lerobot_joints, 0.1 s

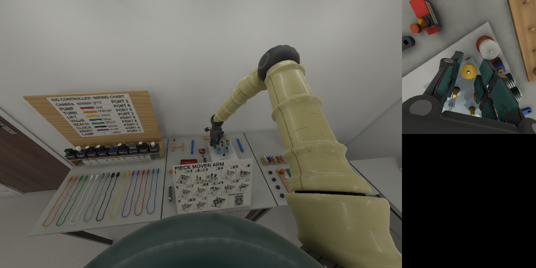R joints 111 9 16 88 -38 -30 -15, 798 -175 70, 0 -1 -100, 73 -68 0, 31. Torso joints 783. Base. Head -5 45. Camera 132 -8 854, 70 -6 -71, -9 -100 0
{"j1.pos": 111.2, "j2.pos": 8.8, "j3.pos": 15.6, "j4.pos": 87.8, "j5.pos": -38.3, "j6.pos": -30.1, "j7.pos": -14.9, "grip.pos": 28, "t1.pos": 783.3, "forward.pos": 0.0, "left.pos": 0.0, "turn_left.pos": 0.0, "pan.pos": -5.1, "tilt.pos": 45.0}

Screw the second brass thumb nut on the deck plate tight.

{"j1.pos": 111.2, "j2.pos": 8.8, "j3.pos": 15.6, "j4.pos": 87.8, "j5.pos": -38.2, "j6.pos": -30.1, "j7.pos": -14.9, "grip.pos": 15, "t1.pos": 783.4, "forward.pos": 0.0, "left.pos": 0.0, "turn_left.pos": 0.0, "pan.pos": -5.1, "tilt.pos": 45.0}
